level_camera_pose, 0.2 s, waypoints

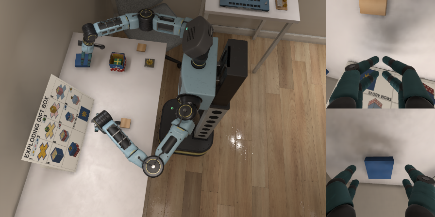R -428 1242 829, -33 94 0, 2 0 -100, 104, tips 19 -60 131, 19 60 131, -19 59 131, -19 -60 131. L -305 1246 404, -27 94 22, -6 22 -97, 6, tips 19 11 131, 19 -11 131, -19 -12 131, -19 11 131. Base. Camera 2118, 2 93 37, 100 -2 0
R393811457467594500502500400104t500500500i500500500m500500500r500500500 L424812351473594522494522403006t500500500i500500500m500500500r500500500 B500500500

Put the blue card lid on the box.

R391813459465594500502500400104t500501500i500501500r500499500 Lm500501500
